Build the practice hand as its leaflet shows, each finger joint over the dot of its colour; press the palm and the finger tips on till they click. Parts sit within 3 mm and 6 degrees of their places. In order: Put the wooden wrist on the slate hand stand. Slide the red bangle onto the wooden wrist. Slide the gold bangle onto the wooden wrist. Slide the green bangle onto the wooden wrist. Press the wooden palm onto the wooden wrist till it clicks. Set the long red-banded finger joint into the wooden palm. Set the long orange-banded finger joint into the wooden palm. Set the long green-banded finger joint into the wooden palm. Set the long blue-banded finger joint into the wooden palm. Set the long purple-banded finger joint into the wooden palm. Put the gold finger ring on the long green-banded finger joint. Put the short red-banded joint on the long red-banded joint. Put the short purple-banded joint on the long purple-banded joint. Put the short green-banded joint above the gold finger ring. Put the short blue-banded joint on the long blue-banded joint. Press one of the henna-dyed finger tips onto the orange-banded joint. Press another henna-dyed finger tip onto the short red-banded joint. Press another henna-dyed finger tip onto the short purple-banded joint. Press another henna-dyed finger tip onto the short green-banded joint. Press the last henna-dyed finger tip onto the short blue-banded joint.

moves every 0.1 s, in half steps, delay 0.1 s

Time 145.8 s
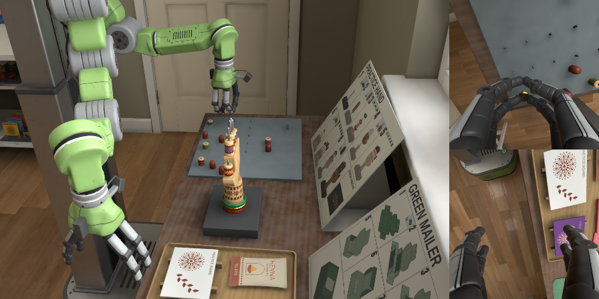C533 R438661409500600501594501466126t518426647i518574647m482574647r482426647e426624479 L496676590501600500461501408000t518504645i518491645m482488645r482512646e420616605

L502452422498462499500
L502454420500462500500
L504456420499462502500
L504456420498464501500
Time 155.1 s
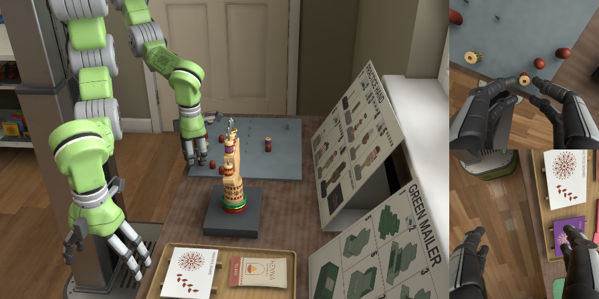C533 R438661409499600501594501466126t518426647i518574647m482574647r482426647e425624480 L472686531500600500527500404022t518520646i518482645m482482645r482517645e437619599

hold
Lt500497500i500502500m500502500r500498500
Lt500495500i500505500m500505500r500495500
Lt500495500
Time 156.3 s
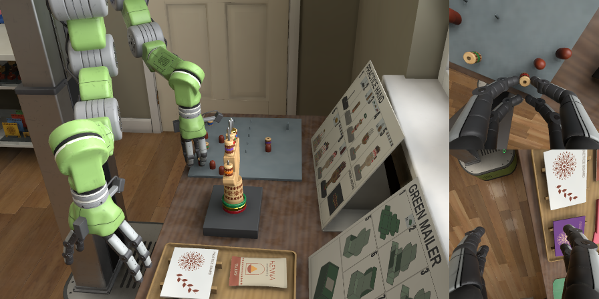C533 R438661409500600501594501466126t518426647i518574647m482574647r482426647e425624480 L472686531500600500527500404016t518516647i518484646m482491647r482509647e437619599

Li500501500m500501500r500499500
Lt500495499i500507498m500506497r500495497
Lt500492498i500512496m500510495r500490495
Lt500491497i500513495m500512494r500488494
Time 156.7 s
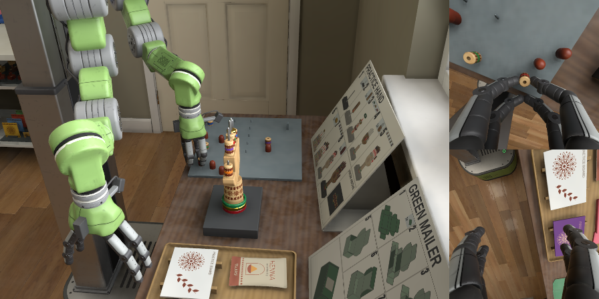C533 R438661409500600501594501466126t518426647i518574647m482574647r482426647e425624480 L472686531500600500527500404013t518515646i518485646m482494646r482506646e437619599

L499498502
L499490502t500491496i500513495m500512494r500488494
L499480502r500488495
L500464500t500491497
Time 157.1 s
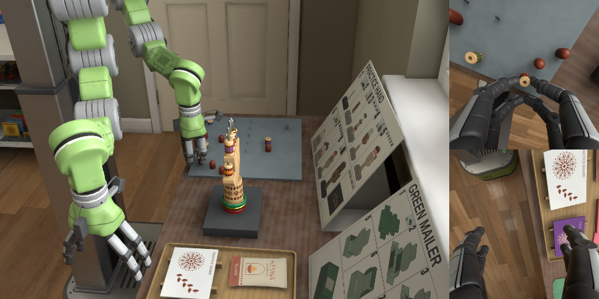C533 R438661409499600501594501466126t518426647i518574647m482574647r482426647e425624480 L472685531500600500527500404012t518514646i518486646m482494646r482506645e437619599

L502448494
Re500498500 L506432483500492500500e509496480
L511422472500484500500
L517416457500474500500
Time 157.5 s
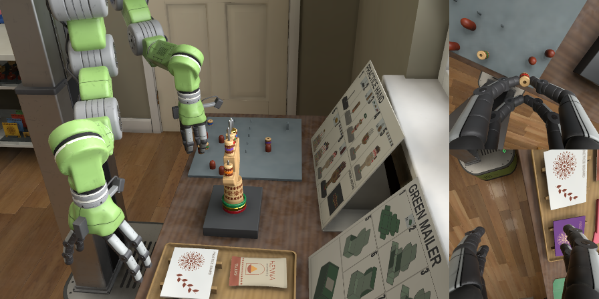C533 R438661409499600501594501466126t518426647i518574647m482574647r482426647e425624480 L473673529501600500531499405012t518514646i518486646m482494646r482505646e437617598

L522414448502466501500
L523412444501462502500
L525412443499462502500
L527414443500462500500e534460432
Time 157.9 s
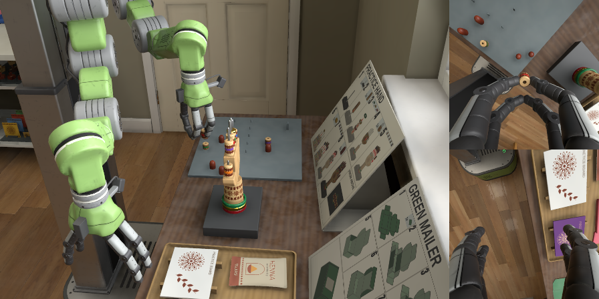C533 R438661409499600501594501466126t518426647i518574647m482574647r482426647e425624480 L478654517500600500554500416012t518514646i518486646m482494646r482505646e443610586

L525414443500462500500
L526416441498462499500
L526416439499462498500
L527418437501464498500
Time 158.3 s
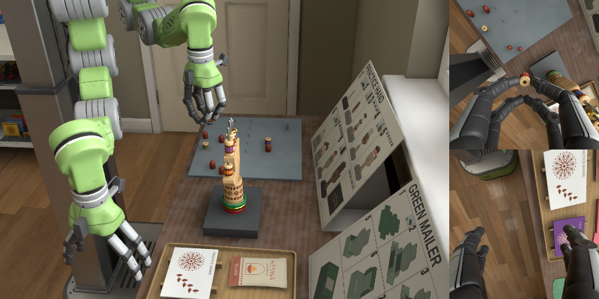C533 R438661409499600501594501466126t518426647i518574647m482574647r482426647e425624480 L484636503500600500576500435012t518514646i518486646m482494646r482505646e451600571

L527418435498464499500e532426432
Re501510496 L529426429498462499500e530426433
L529440427498462499500e533438428
L529464427498462499500e531464430
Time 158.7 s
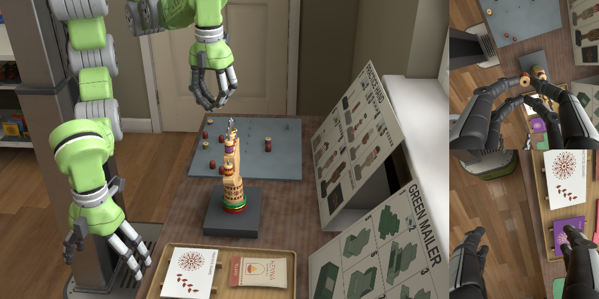C533 R438661409500600501594501466126t518426647i518574647m482574647r482426647e426624480 L490620488500600502591501459012t518514646i518486646m482494646r482505646e458583555

Re501496498 L528482431497464497500e529478435
Re501496498 L524498440497470497500e524490446
L519502451496478499500
L512504470
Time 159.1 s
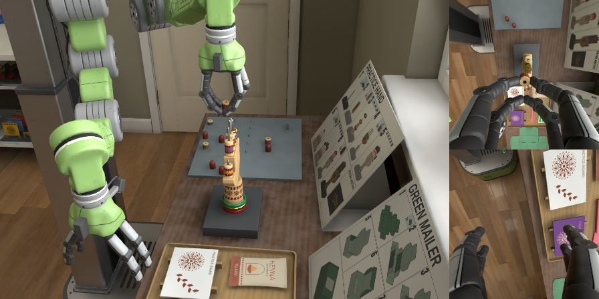C533 R438661409499600502594501466126t518426647i518574647m482574647r482426647e425624480 L496616473500600502598501483012t518514646i518486646m482494646r482505646e464576541

L505502487
L503502497497500497500
L499500502
L497500503498500499500
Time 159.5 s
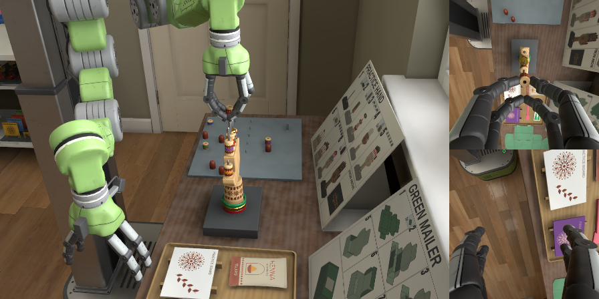C533 R438661409499600501594501466126t518426647i518574647m482574647r482426647e425624480 L497617470500600501599500485012t518514646i518486646m482494646r482505646e466575537

hold
L499500502
L499506502
L497512503
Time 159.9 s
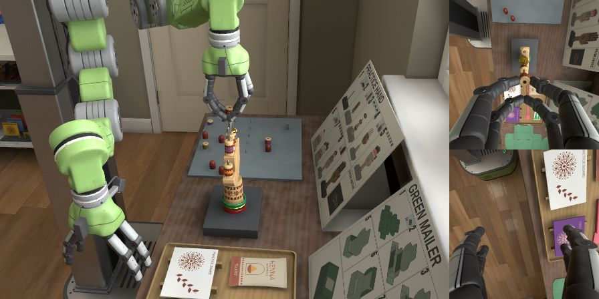C533 R438661409499600501594501466126t518426647i518574647m482574647r482426647e425624480 L497617470500600500599500485012t518514646i518486646m482494646r482505646e466576537

L497512503
L497510503
L498506501
L497504503
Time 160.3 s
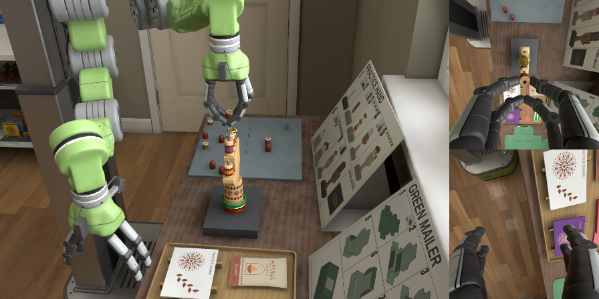C533 R438661409499600501594501466126t518426647i518574647m482574647r482426647e425624480 L497620470500600500599500485012t518514646i518486646m482494646r482505646e466578537

hold
hold
Lt500491496i500512496
hold
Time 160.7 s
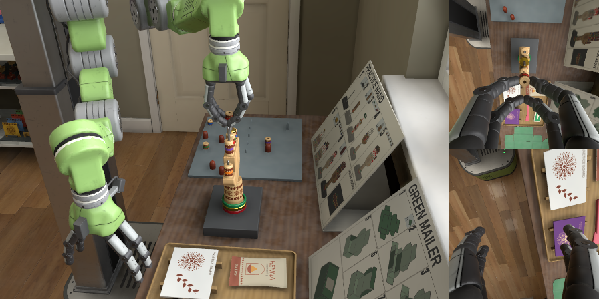C533 R438661409499600501594501466126t518426647i518574647m482574647r482426647e425624480 L497620470500600500599500485012t518514646i518486646m482494646r482505646e466579537

L498500501
L498510501
L497520503
L499528504
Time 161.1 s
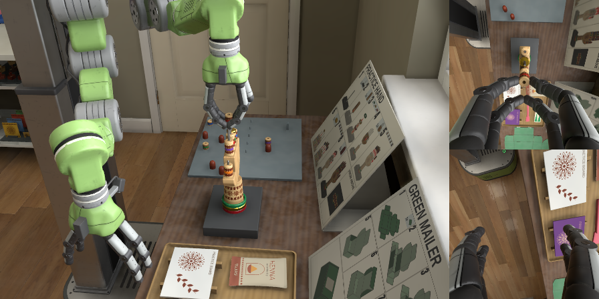C533 R438661409499600501594501466126t518426647i518574647m482574647r482426647e425624480 L497622470500600500599500485012t518514646i518486646m482494646r482505646e466580537

L499530504
L497524503
L498512501t500494497i500510496m500509496r500491496
L497506503t500498499i500503499m500503499r500497499
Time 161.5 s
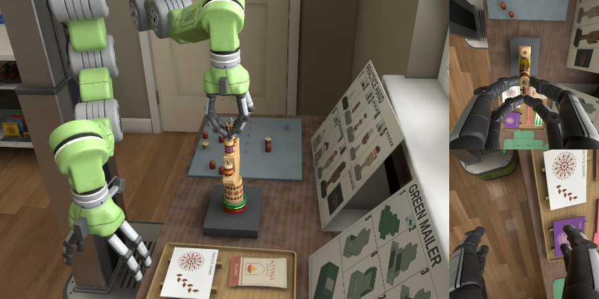C533 R438661409499600501594501466126t518426647i518574647m482574647r482426647e425624480 L497628470500600500599500485012t518514646i518486646m482494646r482505646e466584538

Lt500501500i500499500m500499500r500501500
Lt500501500i500498500m500499500r500501500
Lt500502500i500498500m500498500r500502500
Lt500502500i500498500m500498500r500502500
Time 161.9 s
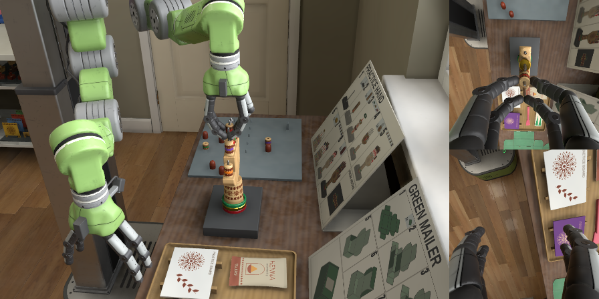C533 R438661409499600501594501466126t518426647i518574647m482574647r482426647e425624480 L497628470500600500599500485015t518516646i518484646m482492646r482507646e465585538

Lt500505500i500495500m500493500r500507500
Lt500507500i500493500m500487500r500514500
Lt500505500i500495500m500488500
Lt500502500
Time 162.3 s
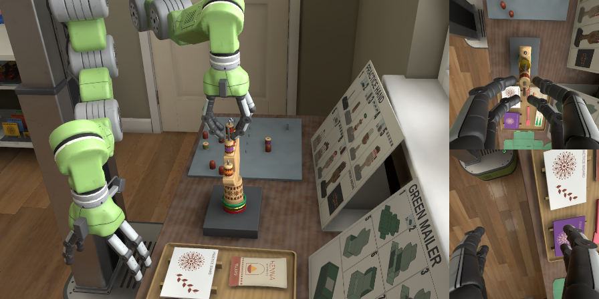C533 R438661409499600501594501466126t518426647i518574647m482574647r482426647e425624480 L497628470500600500599500485027t518522646i518479646m482484646r482516646e465585538

L499498502
hold
Lr500501500
hold
Lm500499500
L497496503
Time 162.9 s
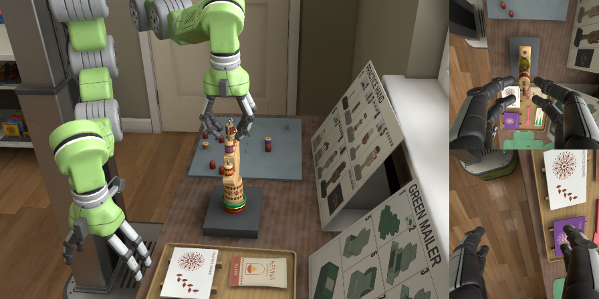C533 R438661409499600501594501466126t518426647i518574647m482574647r482426647e425624480 L497628470500600500599500485029t518523646i518477646m482478646r482522646e466585538

L497492503
L498486501
L498474501
L499464504
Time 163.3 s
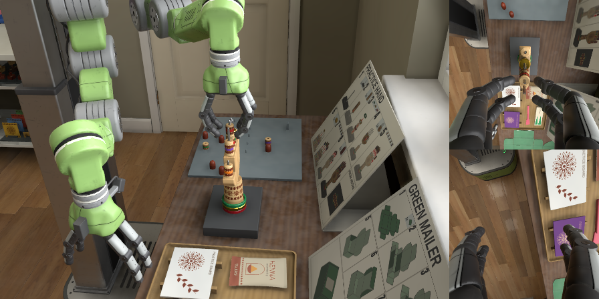C533 R438661409499600501594501466126t518426647i518574647m482574647r482426647e425624480 L497626470500600500599500485029t518523646i518477646m482477646r482522646e466584538

L501460511
L503464519500502500500t500502500i500498500m500498500r500502500
L507476535500516500500
L514488551500530500500
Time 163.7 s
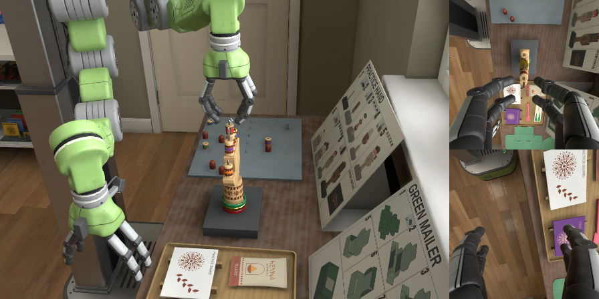C533 R438661409499600502594501466126t518426647i518574647m482574647r482426647e425624480 L498619472500600500599500483031t518524646i518476647m482477646r482523646e466579539

L517500562502536501500
L519512569502538499500
L519522571502540501500
L519530571502540501500
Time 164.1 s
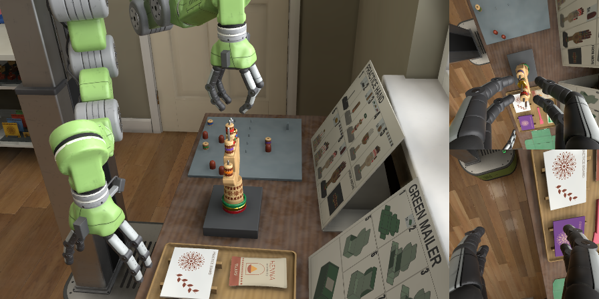C533 R438661409499600502594501466126t518426647i518574647m482574647r482426647e425624480 L502620486501600500590499457033t518525646i518475647m482475646r482524646e465580548

L520536567502538501500
L518542565502538501500
L519544563500538500500
L517546560500538500500
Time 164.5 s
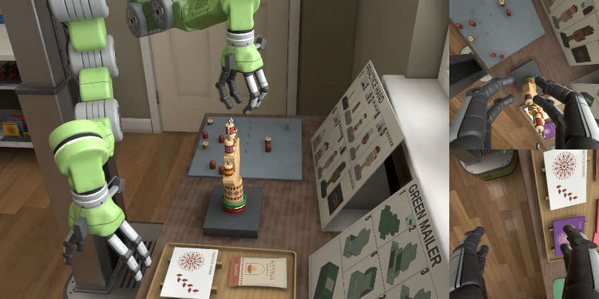C533 R438661409499600502594501466126t518426647i518574647m482574647r482426647e425624479 L506628500500600500574500433033t518525646i518475647m482475646r482524646e464585560

L513546561502538501500
L513548561502538499500
L513548559501536498500
L513548559500536500500
